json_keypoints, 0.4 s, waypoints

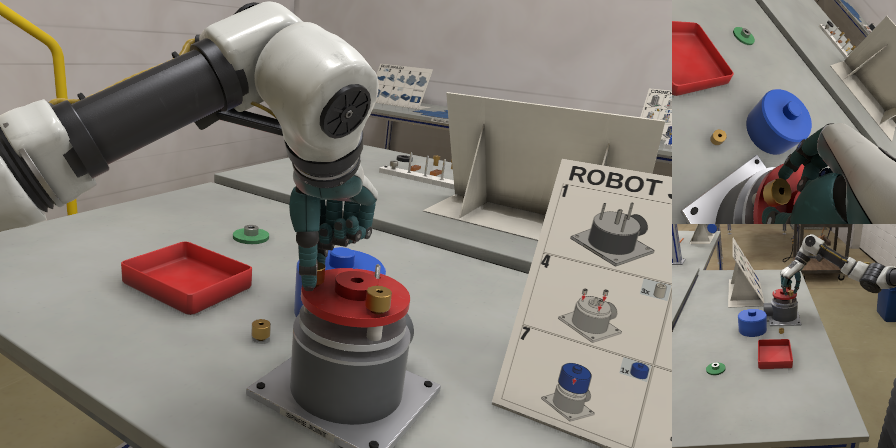R 495 -585 153, 0 -1 -100, 90 44 0, 18, tips 15 24 124, 16 70 125, 6 44 74, -10 40 65, -21 39 60. Base. Camera 79 -900 387, 77 54 -33, 60 -80 8
{"arm": {"points": [495.2, -583.9, 272.5, 478.2, -593.0, 152.6, 512.0, -576.5, 152.4], "thumb": [15.5, 24.1, 124.0], "index": [15.5, 69.7, 125.0], "middle": [6.1, 43.7, 73.7], "ring": [-9.6, 40.3, 64.6], "little": [-21.4, 38.9, 59.5]}, "base": [0.0, 0.0, 0.000]}

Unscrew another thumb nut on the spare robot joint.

{"arm": {"points": [495.1, -582.5, 273.4, 476.6, -579.1, 153.4, 513.7, -586.5, 153.4], "thumb": [15.3, 24.0, 124.0], "index": [15.5, 69.0, 124.9], "middle": [6.0, 43.9, 73.5], "ring": [-9.6, 40.3, 66.2], "little": [-21.5, 39.5, 59.7]}, "base": [-0.1, 0.1, -0.001]}
